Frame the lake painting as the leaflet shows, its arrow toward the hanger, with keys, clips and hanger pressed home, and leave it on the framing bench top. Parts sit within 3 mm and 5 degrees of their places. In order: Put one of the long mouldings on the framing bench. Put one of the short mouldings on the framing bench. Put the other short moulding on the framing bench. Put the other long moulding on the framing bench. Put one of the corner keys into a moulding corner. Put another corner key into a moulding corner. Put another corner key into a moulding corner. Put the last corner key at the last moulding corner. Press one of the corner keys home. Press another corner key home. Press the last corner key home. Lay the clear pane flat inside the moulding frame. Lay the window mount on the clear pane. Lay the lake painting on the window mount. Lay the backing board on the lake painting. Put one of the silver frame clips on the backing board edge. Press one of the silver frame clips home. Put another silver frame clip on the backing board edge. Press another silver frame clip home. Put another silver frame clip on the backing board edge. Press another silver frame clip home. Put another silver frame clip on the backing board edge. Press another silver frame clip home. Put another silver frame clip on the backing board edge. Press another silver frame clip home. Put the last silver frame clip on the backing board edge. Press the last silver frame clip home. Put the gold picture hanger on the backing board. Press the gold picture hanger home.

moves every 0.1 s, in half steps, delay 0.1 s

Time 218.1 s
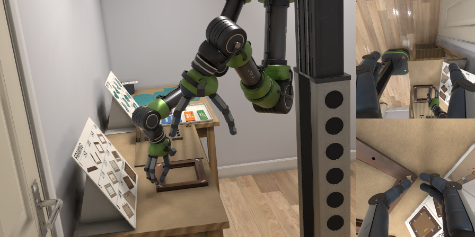C516 R464663624485598486432480429016t500483645i512516647m488515647e524571669 L506586517498600499400498507126t500575645i512426647m488426647e561584574

hold
hold
hold
hold
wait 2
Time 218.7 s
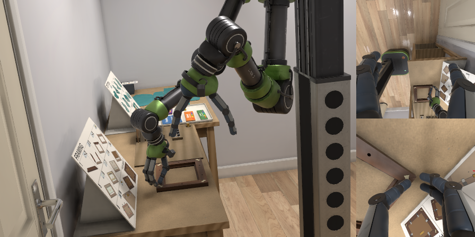C516 R462664624486598485435480427016t500483645i512516647m488515647e521569667 L506586517498600499400498507126t500575645i512426647m488426647e561584574

R501500503
R501502503
R503504503
R503504503497500501500
R503506503
R501506503
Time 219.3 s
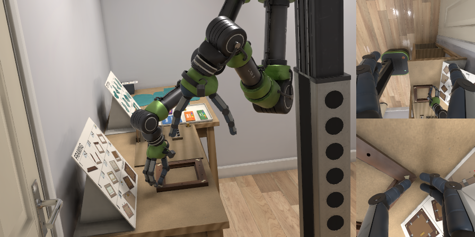C516 R462665624486598485435480427016t500483645i512516647m488515647e521569667 L506586517498600499400498507126t500575645i512426647m488426647e561584574

R501506503
R501504503
R503506503
R502508501
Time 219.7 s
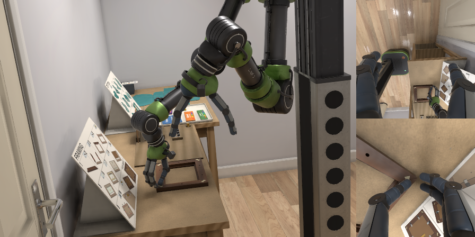C516 R462666624486598485435479427015t500483645i512516647m488515647e521569667 L506586517498600499400498507126t500575645i512426647m488426647e561584574

R502508501t500499501
R502510501
R502512501
Rt500498502
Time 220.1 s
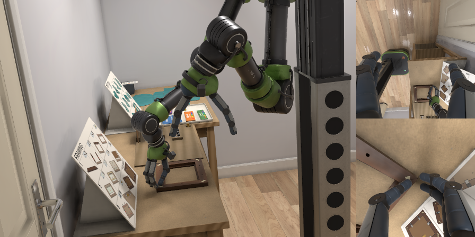C516 R463667624486598485435479427014t500484644i512516647m488515647e520568666 L506586517498600499400498507126t500575645i512426647m488426647e561584574

R500500500500500500500
Rt500497502
Rt500496502
hold
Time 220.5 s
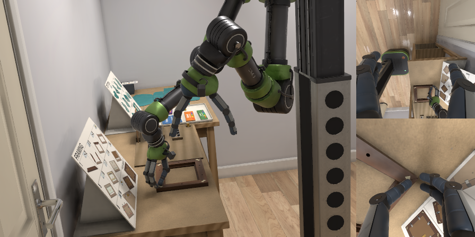C516 R462666624487598485435480427015t500484645i512516647m488515647e520568666 L506586517498600499400498507126t500575645i512426647m488426647e561584574

hold
hold
R503488512497508501500
R502474525497516501500
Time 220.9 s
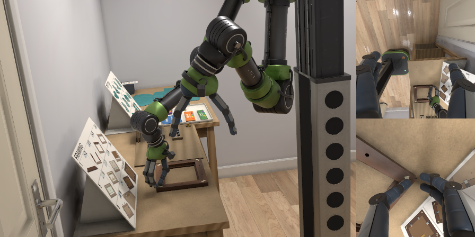C516 R462666624486598485435480427016t500483646i512516647m488515647e520568666 L506586517498600499400498507126t500575645i512426647m488426647e561584574

R502468540498526499500
R500472550500534500500t500501499
R500484555500540500500
R500494556500544500500
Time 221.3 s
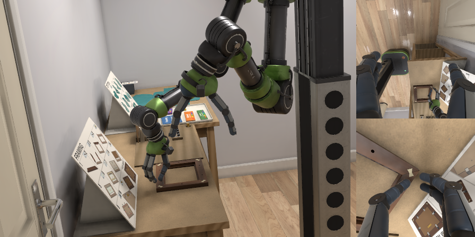C516 R462662629485598486427479435017t500481646i512516647m488515647e524573672 L506586517498600499400498507126t500575645i512426647m488426647e561584574

R498498556500544500500t500501500
R498500556500544500500
R497500553498544499500
R498500556498544499500
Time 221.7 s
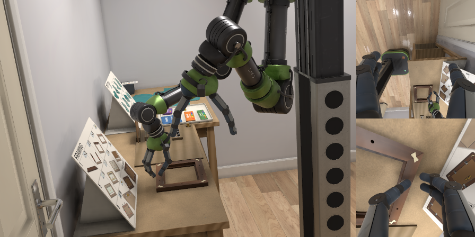C516 R462662638482598490413479455016t500483646i512516647m488515647e527576678 L506586517498600499400498507126t500575645i512426647m488426647e561584574

R498500556498544499500
R498500556500544500500
R499500554500544500500
R499500554500544500500
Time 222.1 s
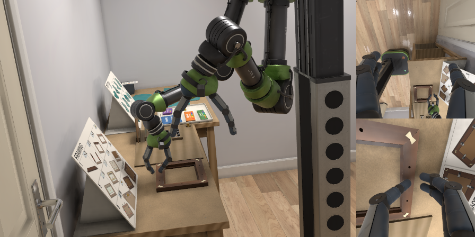C516 R461662647480598494404479479016t500483646i512516647m488515647e530578683 L506586517498600499400498507126t500575645i512426647m488426647e561584574

R498500556500544500500
R498500556500544500500
R498500556500544500500
R499500554500544500500
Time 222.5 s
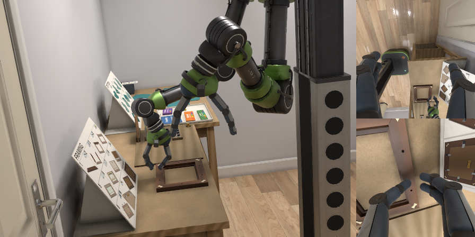C516 R460662657480598500402480506016t500483646i512516647m488515647e533580688 L506586517498600499400498507126t500575645i512426647m488426647e561584574

R497498553500544500500
R499500554500544500500
R498500556497544501500
R496500555497544501500
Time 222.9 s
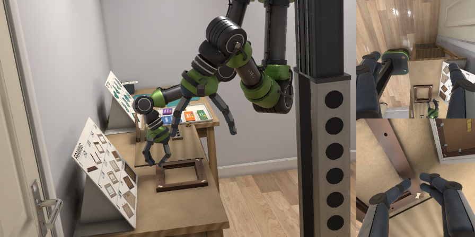C516 R460662666481598505407480530016t500483646i512516647m488515647e535581692 L506586517498600499400498507126t500575645i512426647m488426647e561584574

R498500556500544500500
R498502556500544500500
R499510554500540500500
R499516548500534500500
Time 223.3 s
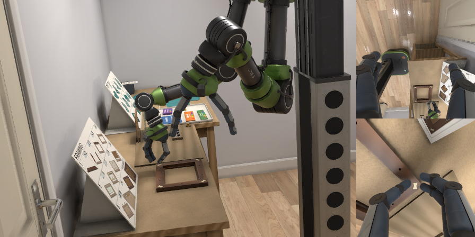C516 R459662674482598509416480550016t500483646i512516647m488515647e537582694 L506586517498600499400498507126t500575645i512426647m488426647e561584574

R499520539500526500500
R500518530500518500500
R500512520500512500500
hold
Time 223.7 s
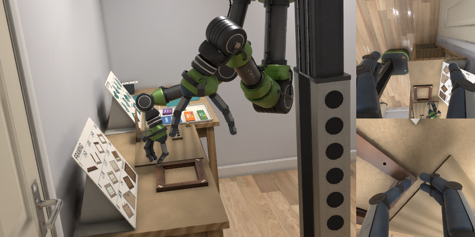C516 R459665681484598512426480564016t500483646i512516647m488515647e537582697 L506586517498600499400498507126t500575645i512426647m488426647e561584574

hold
hold
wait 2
R502498501
R503498499500498500500
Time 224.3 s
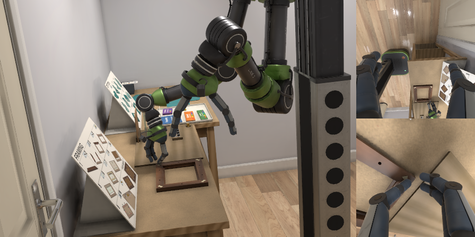C516 R459666682485598512427480566015t500483646i512516647m488515647e537582697 L506586517498600499400498507126t500575645i512426647m488426647e561584574

R503498499502498501500t500500499
R503500499
R503502499
R502504501
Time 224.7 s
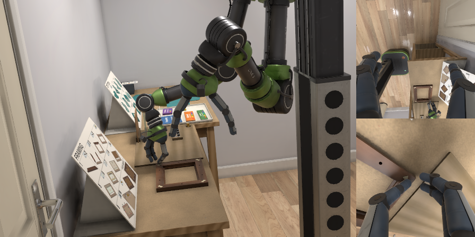C516 R459666681484598513427480565015t500483645i512516647m488515647e537582696 L506586517498600499400498507126t500575645i512426647m488426647e561584574

R502506501t500500501
R501506503
R501508503t500499501
R499508502
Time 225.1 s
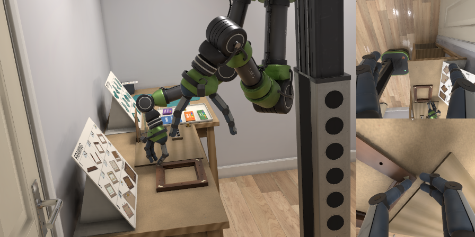C516 R459666681484598513427480565014t500484645i512516647m488515647e537582696 L506586517498600499400498507126t500575645i512426647m488426647e561584574

R499510502t500498501
R499512502t500497501
R499514502t500496502
hold
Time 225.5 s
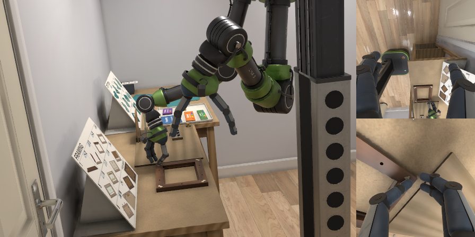C516 R459667681485598513427480565013t500485644i512516647m488515647e536582696 L506586517498600499400498507126t500575645i512426647m488426647e561584574

R499500502500500500500t500495503
Rt500494503
Rt500493503
R501502503
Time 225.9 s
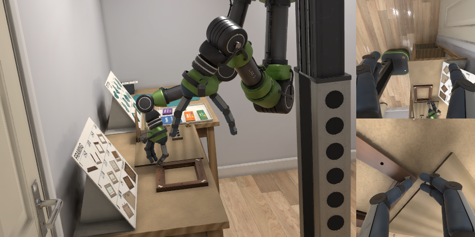C516 R459667681485598513426480565013t500485645i512516647m488515647e536582696 L506586517498600499400498507126t500575645i512426647m488426647e561584574

Rt500494502 L504498502
Rt500494502
R504502502
R508486501499496502500t500494502
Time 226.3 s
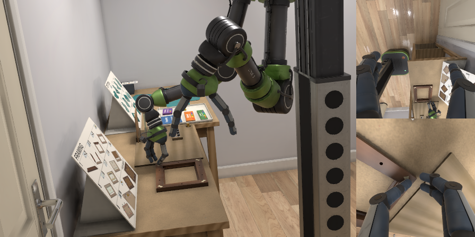C516 R459666681485598513426480565015t500484645i512516647m488515647e536582696 L506586517498600499400498507126t500575645i512426647m488426647e561584574

R516470503499488502500t500493502
R526462500499476502500t500495501
R535466500502466501500t500502499
R538480499502460501500t500505498
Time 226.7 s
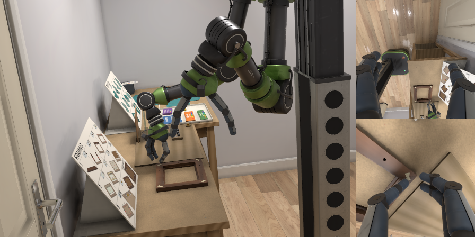C516 R461662681483598511422480559021t500478647i512516647m488515647e542583697 L506586517498600499400498507126t500575645i512426647m488426647e561584574

R539490500500458500500
R539496501500456500500
R539500501500456500500
R539500501500456500500
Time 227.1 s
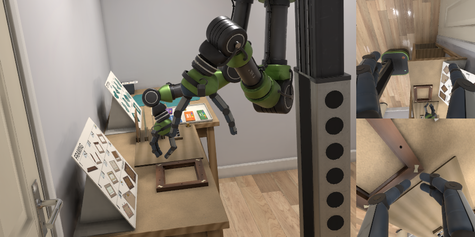C516 R468660680480598507410479538016t500482645i512516647m488515647e547585697 L506586517498600499400498507126t500575645i512426647m488426647e561584574

R539500500500456500500
R539500500500456500500
R540500498502456501500
R539500500502456501500
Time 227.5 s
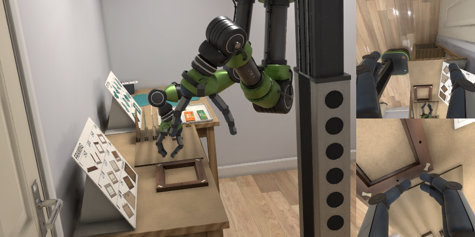C516 R473660680479598502404479518016t500483645i512516647m488515647e551585698 L506586517498600499400498507126t500575645i512426647m488426647e561584574

R539500500503456499500
R539500501500456500500
R539500501500456500500
R540498502500456500500
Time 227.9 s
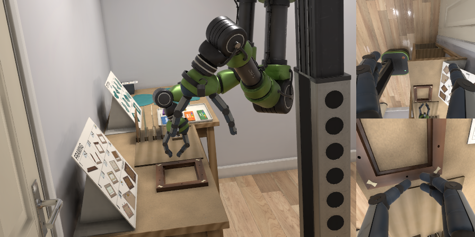C516 R479661679479598498402479493016t500483645i512516647m488515647e557586698 L506586517498600499400498507126t500575645i512426647m488426647e561584574

R541498500500456500500
R539498500500456500500
R539500500500456500500
R538500499502456501500
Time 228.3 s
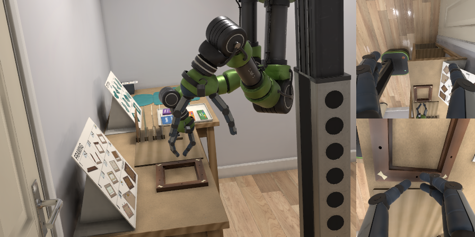C516 R486660679481598492408479466016t500483645i512516647m488515647e564586700 L506586517498600499400498507126t500575645i512426647m488426647e561584574

R539500500502456501500
R539500500502456501500
R539504500500456500500
R538510499500460500500
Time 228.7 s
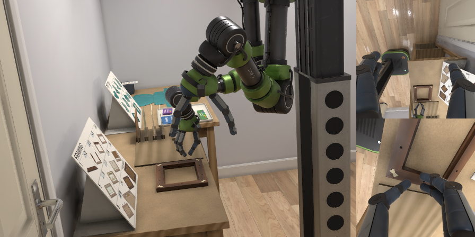C516 R492660679483598489418479447016t500483645i512516647m488515647e568586702 L506586517498600499400498507126t500575645i512426647m488426647e561584574

R535516500500464500500
R529518499500472500500
R522516501500480500500
R514512502500488500500
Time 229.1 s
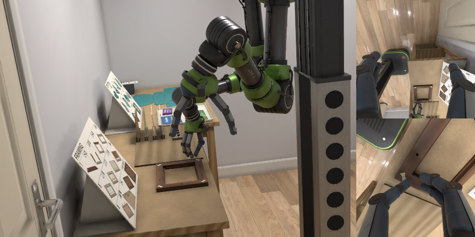C516 R497663678485598485431479430016t500483645i512516647m488515647e573586703 L506586517498600499400498507126t500575645i512426647m488426647e561584574

R508506501
hold
hold
hold
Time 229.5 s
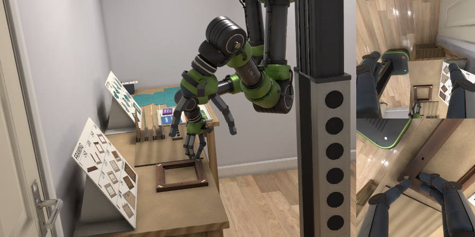C516 R499664678486598485435479427016t500483645i512516647m488515647e574586704 L506586517498600499400498507126t500575645i512426647m488426647e561584574

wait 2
R499502502
R499504502
R499506502
R499506502
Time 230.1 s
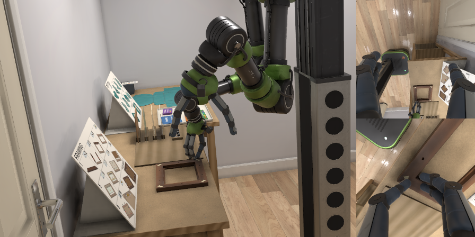C516 R499665678486598485435479427016t500483645i512516647m488515647e574586704 L506586517498600499400498507126t500575645i512426647m488426647e561584574

R500506500
R500506500
R502506501
R501506503
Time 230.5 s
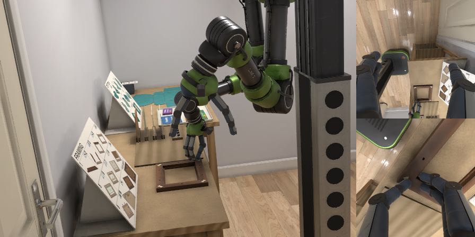C516 R499666678486598485435479427016t500483645i512516647m488515647e573586704 L506586517498600499400498507126t500575645i512426647m488426647e561584574

R501506503
R501508503
R501508503
R499510502t500499501
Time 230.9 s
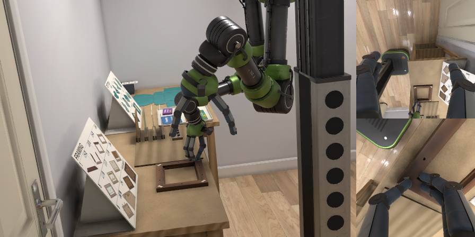C516 R499666678486598485435480427015t500484645i512516647m488515647e573586704 L506586517498600499400498507126t500575645i512426647m488426647e561584574

R500512500
R500512500
R500516500t500497502
R500500500t500496502
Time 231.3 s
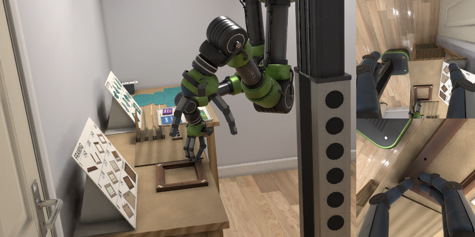C516 R499667678487598485435480427013t500486644i512516647m488515647e573586703 L506586517498600499400498507126t500575645i512426647m488426647e561584574

Rt500495503
Rt500494503
hold
Rt500495502
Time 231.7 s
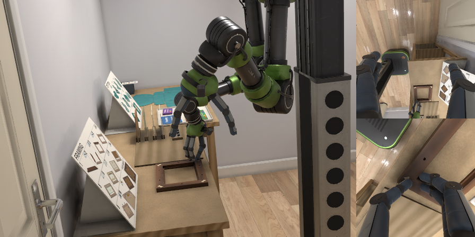C516 R499666678487598485435480427014t500484646i512516647m488515647e573586704 L506586517498600499400498507126t500575645i512426647m488426647e561584574

hold
R501500503 L503494503
R501488503t500495501e500484500 L501484503e500484500
R501472503e500468500 L501466503e500468500
R502456501t500497500e500452500 L502452501e500452500
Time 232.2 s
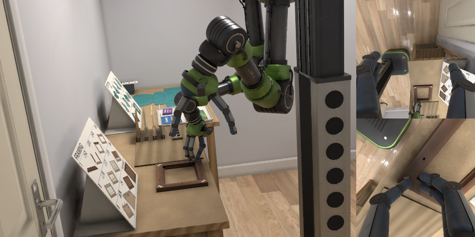C516 R498666678486598485435480427017t500482646i512516647m488515647e573586704 L506586517498600499400498507126t500575645i512426647m488426647e561584574

R504452502t500502499e500450500 L504450502e501450503
R504462502t500503499e500460500 L504462502e501460503
Rt500503499
hold
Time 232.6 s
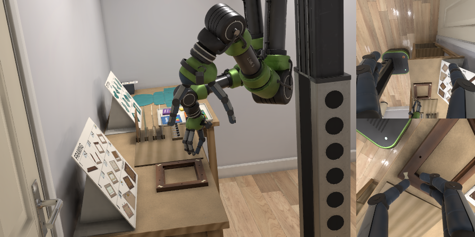C516 R499659678486598485435479427018t500481646i512516647m488515647e573578704 L506578517498600499400498507126t500575645i512426647m488426647e561576574

hold
hold
hold
hold
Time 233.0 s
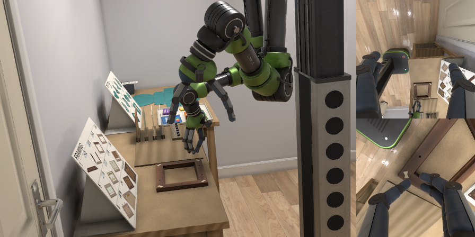C516 R498658678486598485435479427016t500482645i512516647m488515647e573577704 L506578517498600499400498507126t500575645i512426647m488426647e561575574

R492492509497508503500
R478484521495514507500
R462474534492524509500
R451466544490530513500
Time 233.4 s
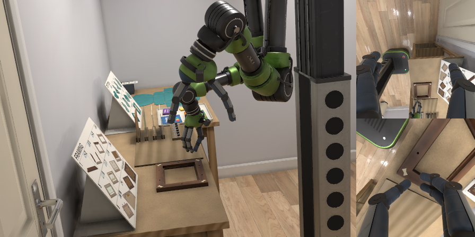C516 R496657680484597484432477430016t500482645i512516647m488515647e573577703 L506578517498600499400498507126t500575645i512426647m488426647e561575574

R442462549487536514500
R439460555488538517500
R436458557489538515500
R434458561490538513500
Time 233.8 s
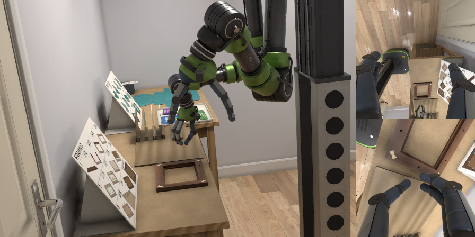C516 R485650689471594482421466449016t500482645i512516647m488515647e573577701 L506578517498600499400498507126t500575645i512426647m488426647e561575574

R431458568493536512500
R431458575494534508500
R431460579497532507500
R432462582498530504500
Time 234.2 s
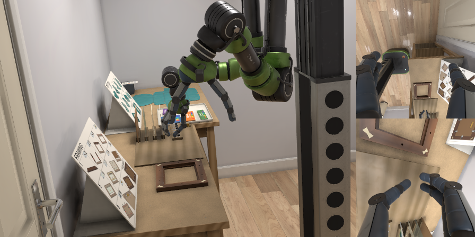C516 R475644699463592484415460465016t500482645i512516647m488515647e568577700 L506578517498600499400498507126t500575645i512426647m488426647e561575574

R434464583501528503500
R434464583501528503500
R434462583500528500500
R435464581500526500500
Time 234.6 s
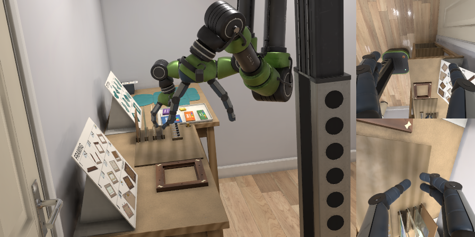C516 R462637714460591490411458481016t500482645i512516647m488515647e555577702 L506578517498600499400498507126t500575645i512426647m488426647e561575574

R439464576500524500500
R447470567501520503500
R460476552501516503500
R473482536502512501500
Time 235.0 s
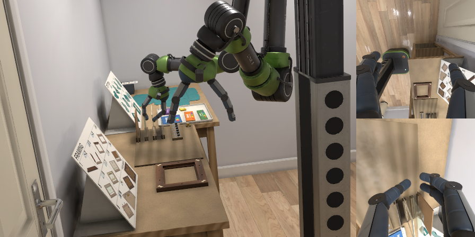C516 R453632726458591495410458492016t500482645i512516647m488515647e545575705 L506578517498600499400498507126t500575645i512426647m488426647e561575574

R487488520500508500500
hold
R498498504
hold
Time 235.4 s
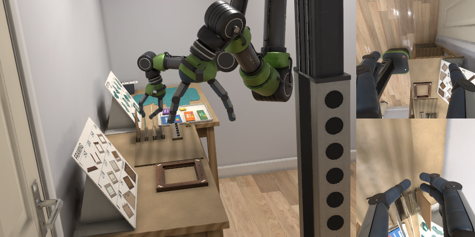C516 R451631728458591497409458495016t500482645i512516647m488515647e542575706 L506578517498600499400498507126t500575645i512426647m488426647e561575574

hold
hold
B500496500
B500484500
B500469500
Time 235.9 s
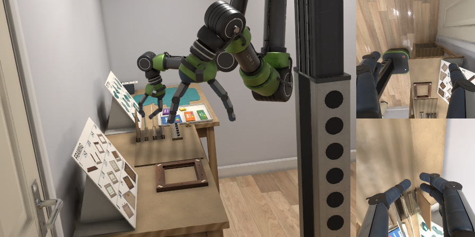C516 R451631729458591497409458495016t500482645i512516647m488515647e542575707 L506578517498600499400498507126t500575645i512426647m488426647e561575574

B500456500
R502504516 B500449500
B500450500
B500459500
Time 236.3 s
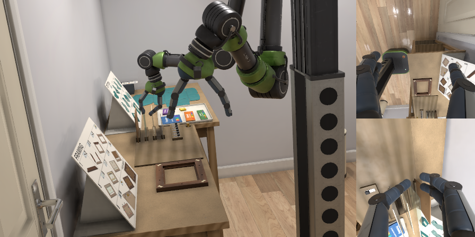C516 R450631744458591497409458495016t500482645i512516647m488515647e541575723 L505578533498600499400498507126t500575645i512426647m488426647e560576591

B500475500
hold
hold
hold
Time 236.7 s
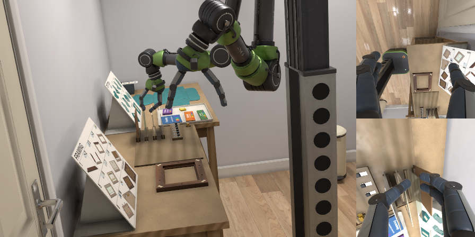C516 R449631759458591496409458496016t500482645i512516647m488515647e541575734 L504577548498600498400498507126t500575645i512426647m488426647e559575602

hold
hold
hold
hold
